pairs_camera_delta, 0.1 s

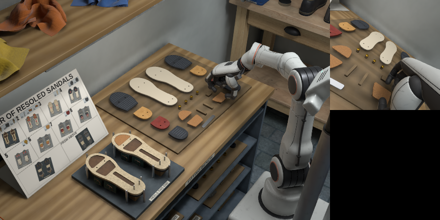R 247 -67 2023, -2 76 64, -77 -42 48, 25, tips 24 34 155, 24 99 157, 9 62 106, -14 57 94, -30 56 85. Base. Camera 2130, 2 -75 -66

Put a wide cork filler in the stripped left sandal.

position x=+2 y=+1 z=+4 rotation rx=+0.3 ry=+0.2 rz=-0.3 grip=+1 thumb thumb_x=+0 thumb_y=+1 thumb_z=+0 index index_x=+0 index_y=-1 index_z=+0 middle middle_x=+0 middle_y=+0 middle_z=+0 ring ring_x=+0 ring_y=+0 ring_z=+0 little little_x=+0 little_y=+0 little_z=+0 | base forward=+0 left=+0 turn_left=+0.0
